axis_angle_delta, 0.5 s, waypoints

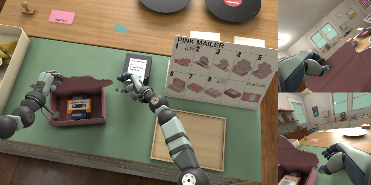R 647 -185 168, 8 86 -50, 100 -9 0, 35, tips 13 16 105, 17 63 105, 3 63 105, -10 64 102. L 628 23 247, 53 -30 -79, -81 8 -57, 0, tips 15 -37 103, 18 -47 106, 3 -44 105, -11 -41 102. Base. Camera 225 -263 1100, 38 0 -92, 1 -100 1

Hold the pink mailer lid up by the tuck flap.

right position: 0.1 0.1 0.0; rotation: -0.77 0.63 0.02 0.1; gripper: 3.5; thumb: 0.0 0.0 0.0; index: 0.0 0.0 0.0; middle: 0.0 -0.1 0.0; ring: 0.0 0.0 0.0
left position: -0.8 0.3 -2.0; rotation: 0.17 -0.99 0.04 9.4; thumb: 0.3 -3.0 -1.9; index: -0.1 2.2 -1.1; middle: 0.1 1.1 -0.6; ring: 0.1 0.5 -0.2
base: 0.0 0.0 0.0
